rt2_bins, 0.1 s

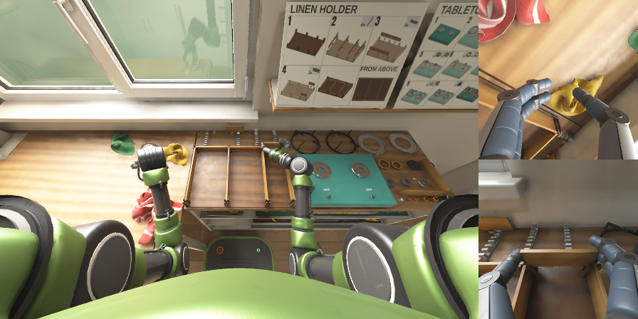R 616 -186 871, 91 -1 -42, 3 -100 8, 103, tips 0 -61 145, 12 55 147, -12 63 146. L 475 362 902, 20 17 -97, 75 61 26, 32, tips 0 31 146, 12 -18 147, -12 -18 146. Base. Head 0 58. Camera 101 0 1539, 53 0 -85, 0 -100 0

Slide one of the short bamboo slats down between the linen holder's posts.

0 128 129 127 128 128 128 78 128 131 128 128 125 128 128 126 128 128 128 128 128 128 128 191 128 128 128 128 128 128 128 128 128 128 128 128 128 128
